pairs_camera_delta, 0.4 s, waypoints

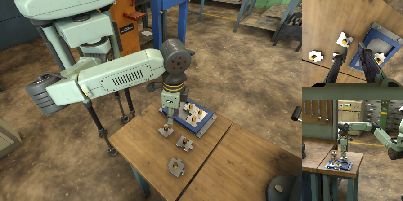R 76 57 566, 7 69 72, 32 -70 64, 30. Base. Camera 523, -7 -69 -72

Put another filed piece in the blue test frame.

position x=-22 y=+27 z=-2 rotation rx=+0.1 ry=+0.7 rz=+0.7 | base forward=+0 left=+0 turn_left=+0.0
